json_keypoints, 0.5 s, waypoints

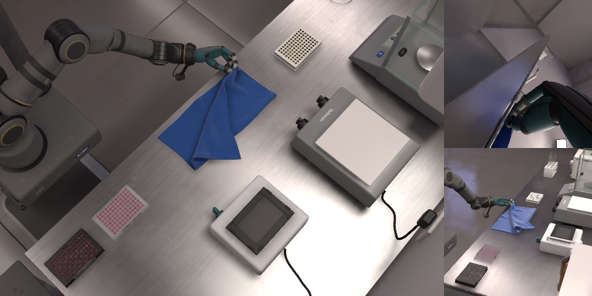R 333 568 926, 100 0 2, 0 100 0, 0, tips 14 32 105, 18 44 106, 4 43 105. Camera 862 -77 2295, -26 30 -92, 74 67 1
{"arm": {"points": [213.1, 567.1, 923.0, 333.1, 557.6, 925.9, 333.1, 577.6, 925.9], "thumb": [14.4, 32.2, 105.0], "index": [18.3, 44.4, 105.9], "middle": [3.5, 43.4, 105.0]}}

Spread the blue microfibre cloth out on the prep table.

{"arm": {"points": [213.3, 567.8, 923.2, 333.3, 539.9, 926.0, 333.2, 596.2, 925.6], "thumb": [12.7, 15.2, 104.1], "index": [17.2, 63.2, 104.8], "middle": [3.4, 62.6, 104.9]}}
